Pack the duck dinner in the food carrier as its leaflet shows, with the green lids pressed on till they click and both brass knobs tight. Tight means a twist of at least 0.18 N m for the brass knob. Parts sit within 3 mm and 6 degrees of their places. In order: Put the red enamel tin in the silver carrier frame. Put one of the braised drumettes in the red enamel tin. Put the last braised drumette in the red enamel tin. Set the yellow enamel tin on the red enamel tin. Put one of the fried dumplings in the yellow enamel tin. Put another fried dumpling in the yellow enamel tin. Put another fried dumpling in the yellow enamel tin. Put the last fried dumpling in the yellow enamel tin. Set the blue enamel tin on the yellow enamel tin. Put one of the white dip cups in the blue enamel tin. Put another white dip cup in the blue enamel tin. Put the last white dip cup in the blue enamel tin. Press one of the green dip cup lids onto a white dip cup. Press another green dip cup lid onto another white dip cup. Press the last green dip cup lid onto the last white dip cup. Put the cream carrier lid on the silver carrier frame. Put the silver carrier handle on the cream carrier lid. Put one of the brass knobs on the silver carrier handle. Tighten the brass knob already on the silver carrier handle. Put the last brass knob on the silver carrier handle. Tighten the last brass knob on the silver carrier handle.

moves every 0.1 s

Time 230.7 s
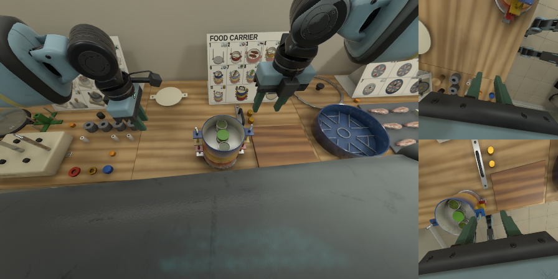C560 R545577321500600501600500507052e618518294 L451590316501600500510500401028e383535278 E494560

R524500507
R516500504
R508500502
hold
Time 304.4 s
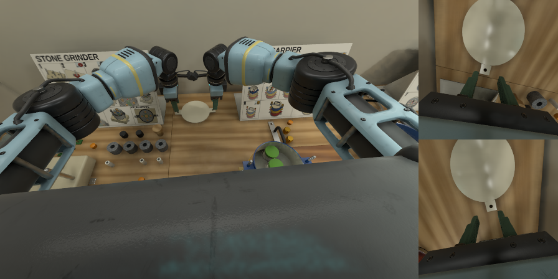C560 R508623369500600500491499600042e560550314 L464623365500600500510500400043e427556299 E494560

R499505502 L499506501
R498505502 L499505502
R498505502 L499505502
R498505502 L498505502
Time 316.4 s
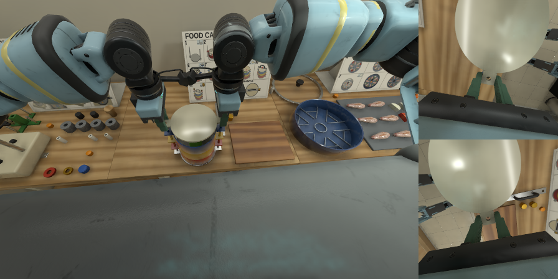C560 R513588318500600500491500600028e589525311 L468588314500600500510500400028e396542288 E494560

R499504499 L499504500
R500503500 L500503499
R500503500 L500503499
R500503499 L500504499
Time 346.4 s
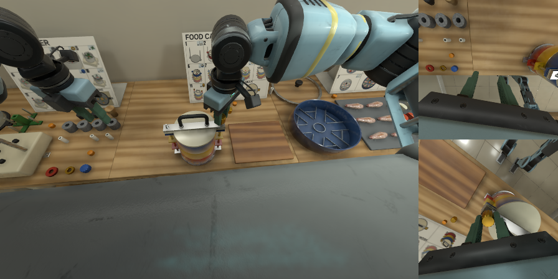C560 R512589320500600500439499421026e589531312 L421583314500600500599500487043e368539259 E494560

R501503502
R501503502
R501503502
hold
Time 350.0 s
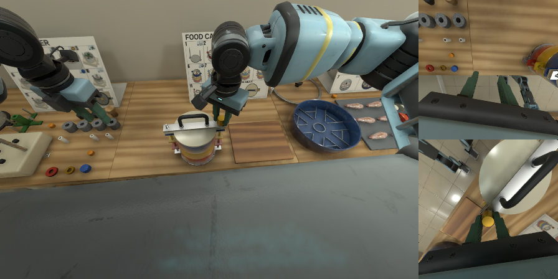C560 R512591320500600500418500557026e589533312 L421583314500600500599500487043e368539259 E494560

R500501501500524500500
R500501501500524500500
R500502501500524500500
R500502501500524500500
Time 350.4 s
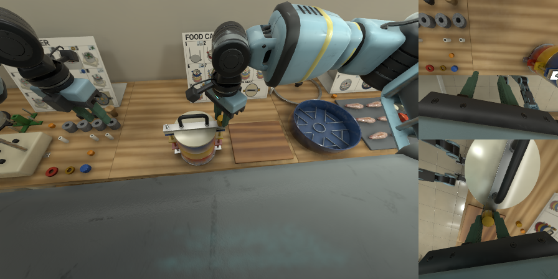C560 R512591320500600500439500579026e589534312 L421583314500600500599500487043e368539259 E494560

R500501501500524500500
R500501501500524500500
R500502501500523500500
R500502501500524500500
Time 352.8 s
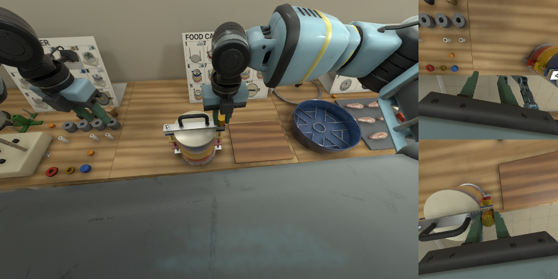C560 R512591319500600500599500513026e589535312 L421583314500600500599500487043e368539259 E494560

R500501502500524500500
R500502502500523500500
R500502502500523500500
R500501502500524500500
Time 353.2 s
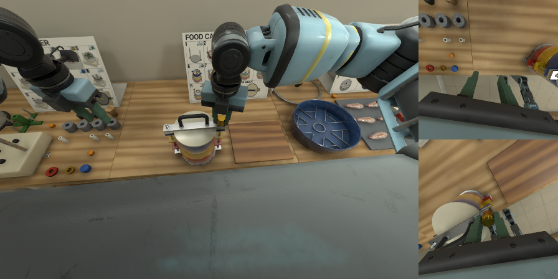C560 R512591319500600499598500479026e589535312 L421583314500600500599500487043e368539259 E494560

R500501502500524500500
R500502502500524500500
R500502502501524500500
R500501502501524500500
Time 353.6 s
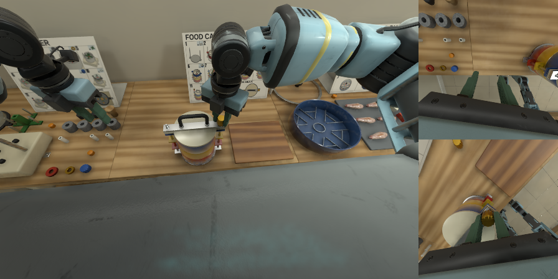C560 R512591319500600500582500443026e589536312 L421583314500600500599500487043e368539259 E494560

R500502502500524500500
R500502502500524500500
R500501502500524500500
R500501502500524500500
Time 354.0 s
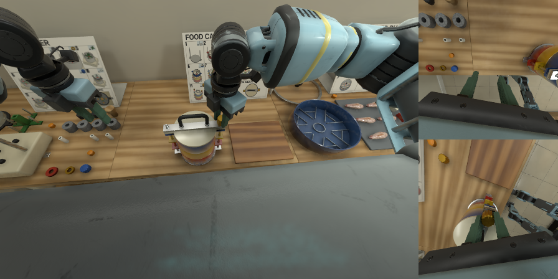C560 R512591319500600499557500418026e589536312 L421583314500600500599500487043e368539259 E494560

R500502502500524500500
R500502502500523500500
R500501502500521500500
R500502502500520500500
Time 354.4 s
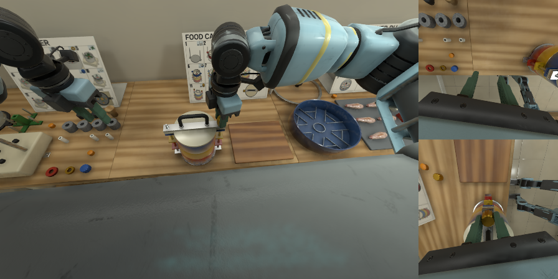C560 R512591319500600500531500405026e589536312 L421583314500600500599500487043e368539259 E494560

R500502502500517500500
R500501501500513500500
R500501501500507500500
hold
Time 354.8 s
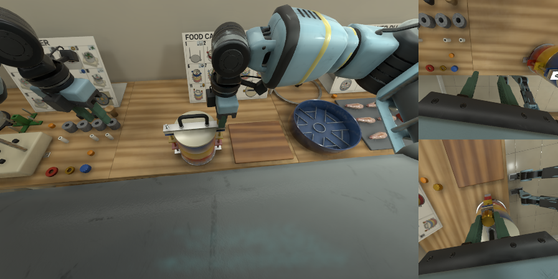C560 R512591319499600500513500401026e589536312 L421583314500600500599500487043e368539259 E494560

hold
R500502501500500500515e499484499
R500502501500500500508
hold
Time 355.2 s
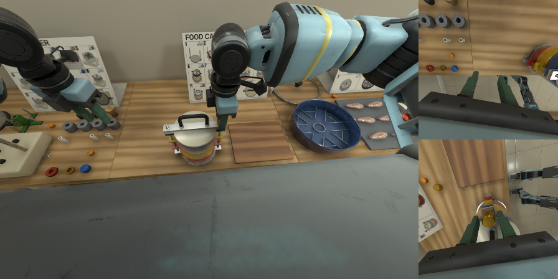C560 R512592320500600500513500401041e589532312 L421583314500600500599500487043e368539259 E494560

hold
R500499500
hold
hold
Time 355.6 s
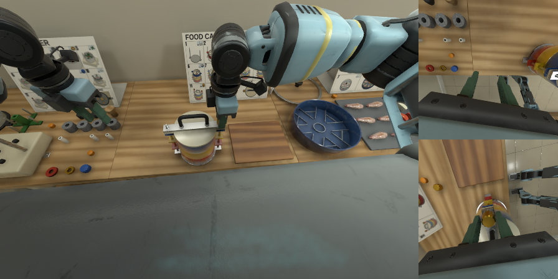C560 R512591320499600500513500401034e589532312 L421583314500600500599500487043e368539259 E494560

hold
R500500500500499500500
R501500500500491500500
R501500500500480500500
R501500500500468500500
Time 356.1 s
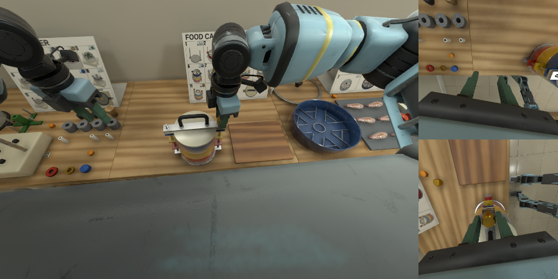C560 R512591320500600500527500404034e589533312 L421583314500600500599500487043e368539259 E494560

R500500500500458500500
R500500500500450500500e499501500
R500500500500447500500e499500500
R500500500500446500500e499501500
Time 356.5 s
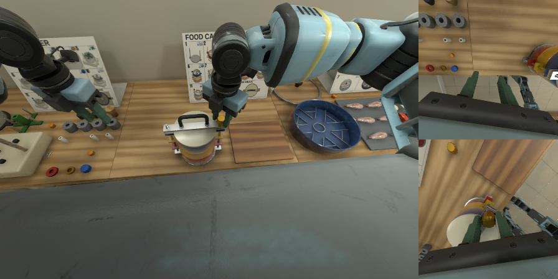C560 R512591320500600500583500444034e589534312 L421584315500600500599500487043e368539259 E494560

R500501500500445500500e499503501
R500500500500445500500e499502501
R500500500500445500500e499502501
R500499500500445500500e500501500
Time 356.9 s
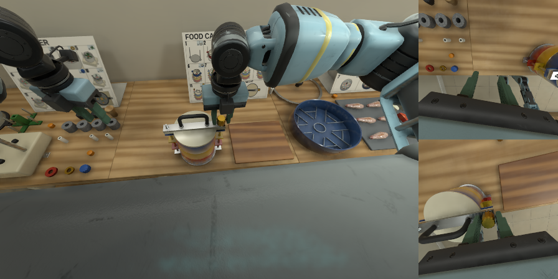C560 R512591319500600500597500522034e589534312 L421583314500600500599500487043e368539259 E494560

R500500500500445500500e500502500
R500500500500445500500e500502500
R500501500500445500500e500502500
R500500500500445500500e500502500
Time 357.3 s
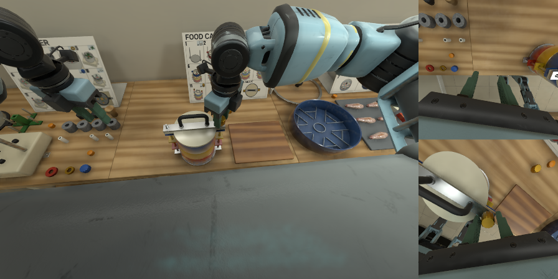C560 R512591320500600500558500581034e589535312 L421583314500600500599500487043e368539259 E494560

R500500500500445500500e500502500
R500500500500445500500e500502500
R500500500500445500500e500501500
R500500500500445500500e500501500
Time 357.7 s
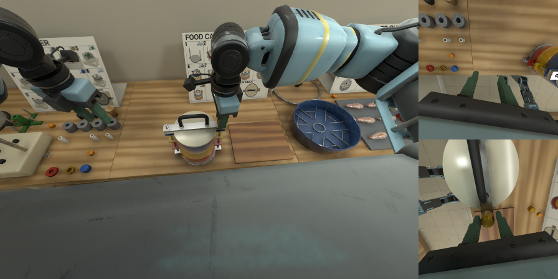C560 R512591320500600500471500596034e589536312 L421584314500600500599500487043e368539259 E494560

R500500500500445500500e501502500
R500499501501445500500e501501500
R500500500500445500500e501501500
R500500500500445500500e501501500
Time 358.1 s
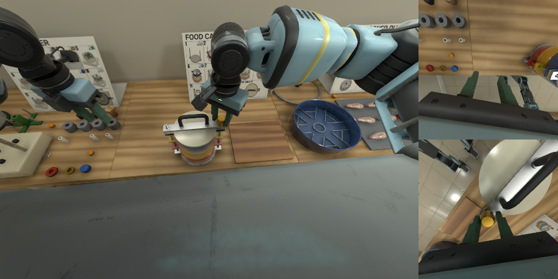C560 R512591320500600500410500543034e589536312 L421583314500600500599500487043e368539259 E494560

R500500500500445500500e501502500
R500500500500446500500e501502500
R500500500500446500500e501501500
R500501500500450500500e501501500
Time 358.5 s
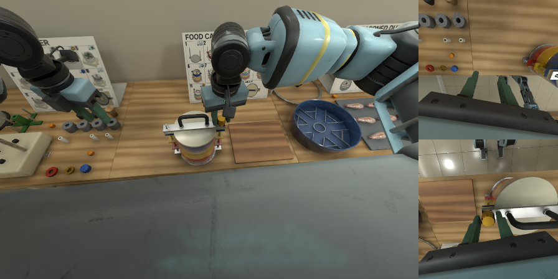C560 R512591320500600500407500464034e589537312 L421583314500600500599500487043e368539259 E494560

R500501500500457500500
R500500500500467500500
R500500500500477500500
R500500500500488500500
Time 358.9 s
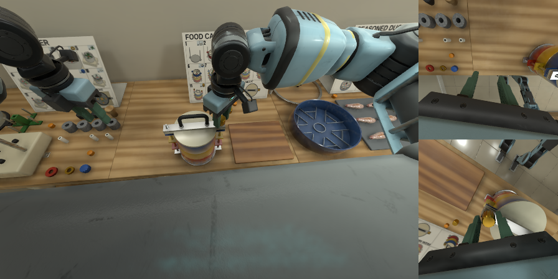C560 R512591320500600500436500423034e589538312 L421583314500600500599500487043e368539259 E494560

R500500500500496500500
hold
hold
R500500500500500500497
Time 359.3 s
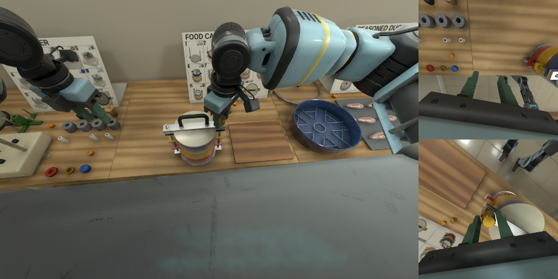C560 R512591320500600500439500421034e589538312 L421583314500600500599500487043e368539259 E494560

R500500500500500500507
R500500500500500500469
hold
R500500500
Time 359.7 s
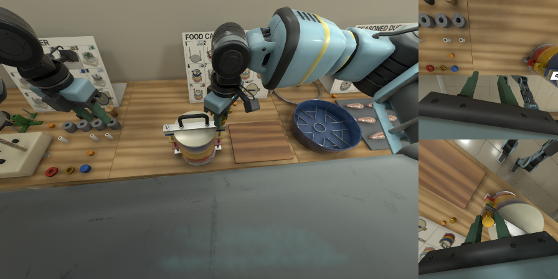C560 R512591320500600500439500421027e589538312 L421583314500600500599500487043e368539259 E494560

hold
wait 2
R500501500500504500500
R500502500500509500500
R500502500500515500500
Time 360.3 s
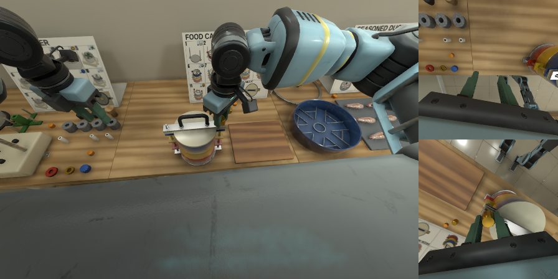C560 R512591320500600500432500426026e589538312 L421583314500600500599500487043e368539259 E494560

R500503501500521500500
R500503501500526500500
R501502500500530500500
R501502500500533500500
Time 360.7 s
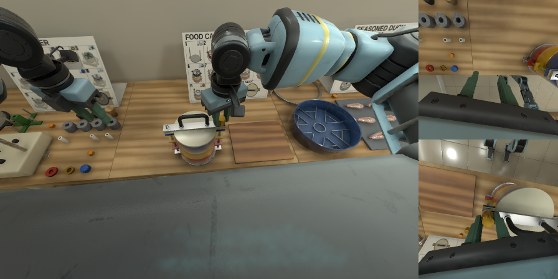C560 R512591320500600500409500459026e589538312 L421583314500600500599500487043e368539259 E494560

R500502500500533500500
R500502500500533500500
R500502500500533500500
R500502500500533500500
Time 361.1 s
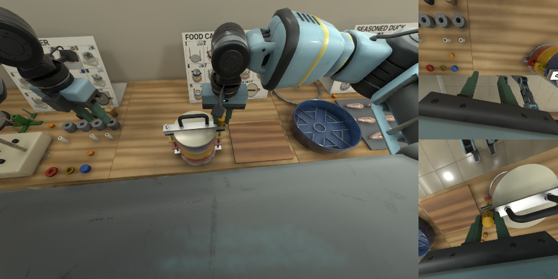C560 R512591320500600500400500506026e589539312 L421583314500600500599500487043e368539259 E494560

R500502500500533500500
R500502500500533500500
R500502500500533500500
R500502500500534500500
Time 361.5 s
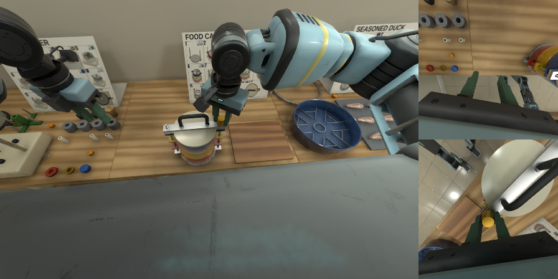C560 R512591320500600500415500553026e589540312 L421583314500600500599500487043e368539259 E494560

R500502500500533500500
R500502500500533500500
R500502500500533500500
R500503500500533500500
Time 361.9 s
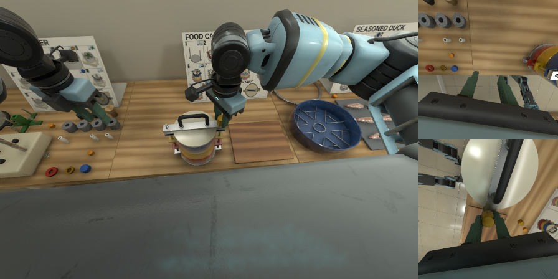C560 R512591320500600500449500586026e589540312 L421583314500600500599500487043e368539259 E494560

R500502500500533500500
R500502500500533500500
R500502500500533500500
R500502500500533500500
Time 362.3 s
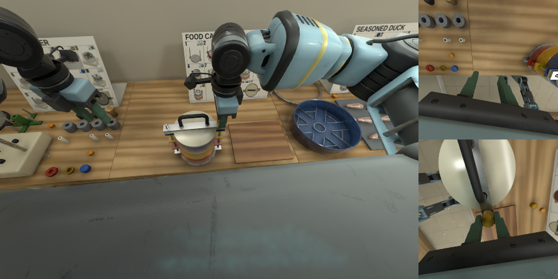C560 R512591319500600500496500600026e589541312 L421583314500600500599500487043e368539259 E494560

R500502500500533500500
R500502500500534500500
R500502500500533500500
R500502500500533500500
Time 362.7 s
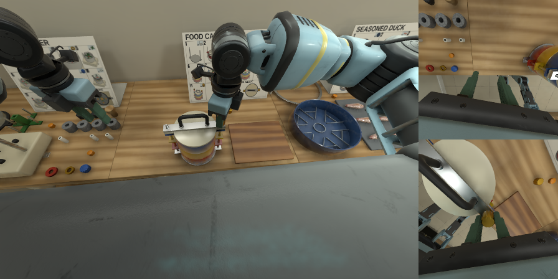C560 R512591319500600500543500590026e589542312 L421583314500600500599500487043e368539259 E494560

R500503501500533500500
R500502501500533500500
R500502501500534500500
R500502501500534500500
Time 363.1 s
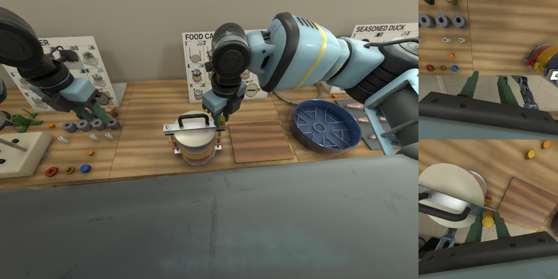C560 R512591319500600500577500564026e589543312 L421583314500600500599500487043e368539259 E494560

R500503501500533500500
R500502501500533500500
R500502501500533500500
R500502501500533500500
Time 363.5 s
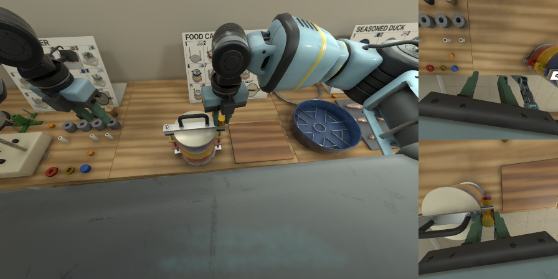C560 R512591319500600500599500514026e589544312 L421583314500600500599500487043e368539259 E494560

R500502501500533500500
R500502501500533500500
R500502501500533500500
R500503501500533500500
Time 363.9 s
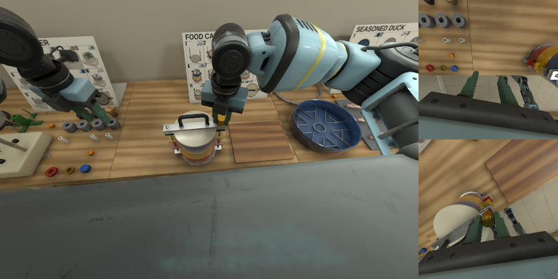C560 R512591319500600500594500467026e589545312 L421583314500600500599500487043e368539259 E494560

R500503501500533500500
R500502501500534500500
R500502501500534500500
R500502501500533500500
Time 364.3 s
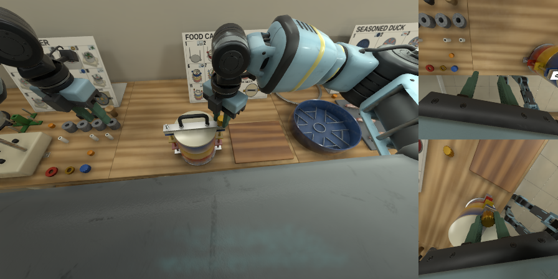C560 R512591319500600500567500426026e589545312 L421583314500600500599500487043e368539259 E494560

R500502501500533500500
R500502501500532500500
R500502501500529500500
R500502501500524500500
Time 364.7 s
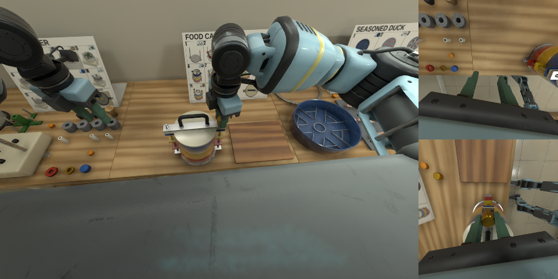C560 R512591319500600500529500404026e588546312 L421583314500600500599500487043e368539259 E494560

R500503501500519500500
R500503501500512500500
R500503501500506500500
hold
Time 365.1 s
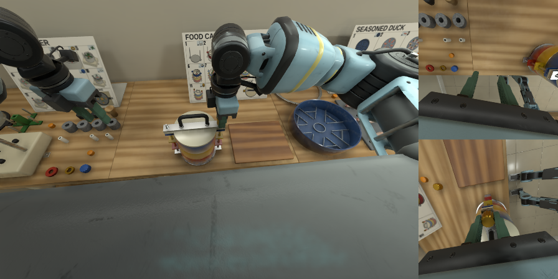C560 R512591319500600500514500401026e588547312 L421583314500600500599500487043e368539259 E494560

hold
R500500500500500500514
R501500500500498500508
R500501500500490500500
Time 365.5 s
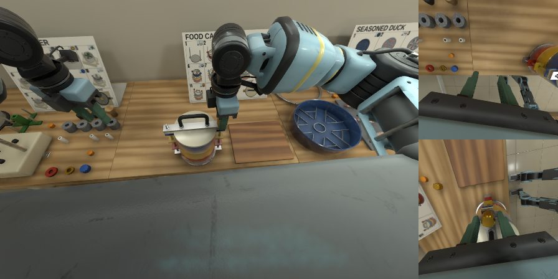C560 R512591319500600500517500401034e588547312 L421583314500600500599500487043e368539259 E494560

R500501499500480500500
R500501499500466500500
R500500500500455500500
R500500501500450500500
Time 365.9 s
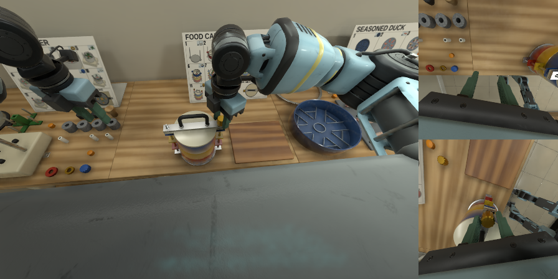C560 R512592319500600500566500425034e588547312 L421583314500600500599500487043e368539259 E494560

R500499500500449500500e500496500
R500500500500449500500e500495500
R500500500500448500500e500496500
R500500500500449500500
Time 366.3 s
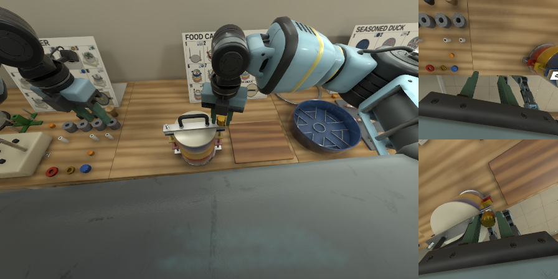C560 R512592319500600500600500492034e588546312 L421583314500600500599500487043e368539259 E494560

R500499500500449500500
R500500500500449500500
R500501500500448500500
R500500500500449500500
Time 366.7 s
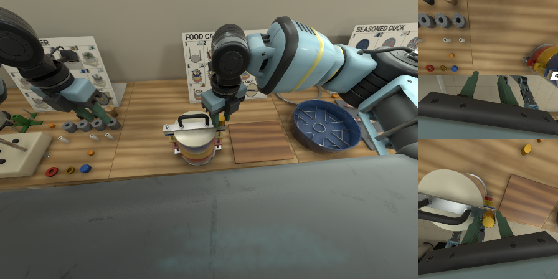C560 R512592319500600500578500563034e588546312 L421583314500600500599500487043e368539259 E494560

R500500500500449499500e499496501
R500500500500449499500e499495501
R500500500500449500500e500497500
R500499500500449500500e501498500
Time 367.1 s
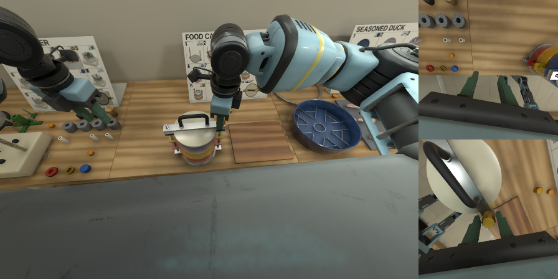C560 R512592319500600500513500599034e588545312 L421583314500600500599500486043e368539259 E494560

R500500500500449500500e500499500
R500500500500448500500
R500500501500449500500
R501501500500449500500
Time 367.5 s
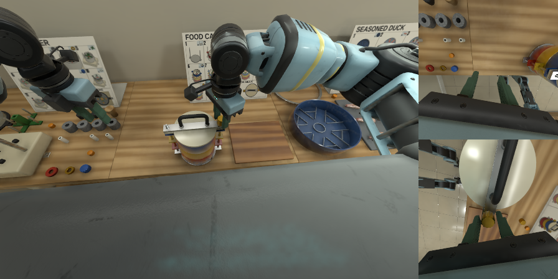C560 R512592320500600500441500580034e588545312 L421583314500600500599500487043e368539259 E494560

R500500500500449500500
R500500500500449500500e501496500
R500500500500449500500
R500500500500448500500
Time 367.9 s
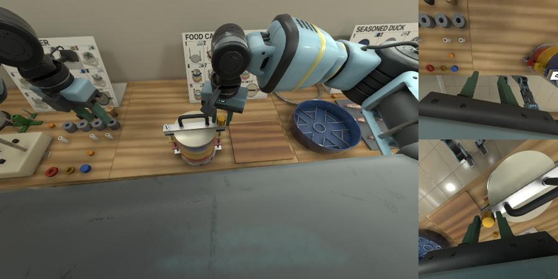C560 R512592319500600500401500517034e589544312 L421583314500600500599500487043e368539259 E494560

R500500500500449500500
R500500500500449500500
R500500500500450500500
R500501500500460500500e501497500
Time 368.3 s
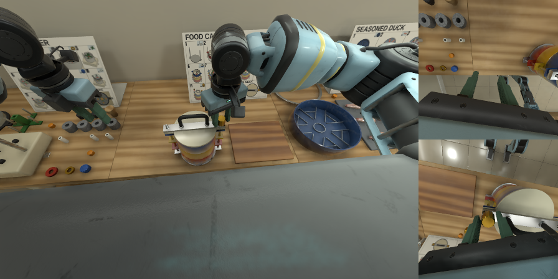C560 R512592319500600500412500452034e589545312 L421583314500600500599500487043e368539259 E494560

R500501501500473500500
R500500501500486500500
hold
hold
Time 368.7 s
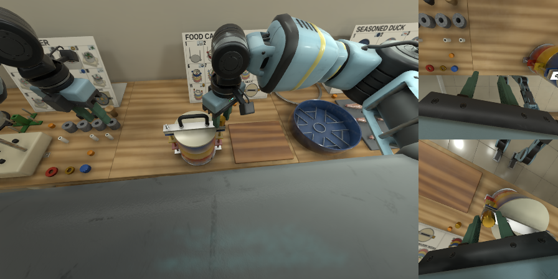C560 R512592320500600500427500432034e589544312 L421583314500600500599500487043e368539259 E494560

R500500499500500500496
hold
hold
R500500500500500500470
